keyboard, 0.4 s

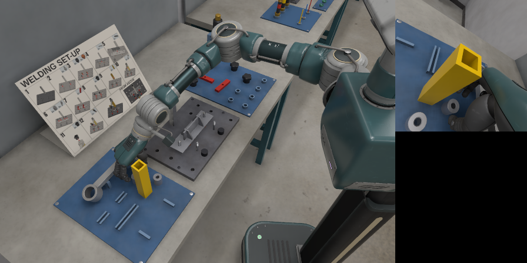R -193 805 528, 0 100 0, -77 0 -64, 42, tips 15 18 124, 24 75 126, 6 75 125, -10 40 66, -21 39 59. Base. Camera 860, 0 76 65, 100 -1 0

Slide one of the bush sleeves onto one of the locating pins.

> a1 f25 s1 x1
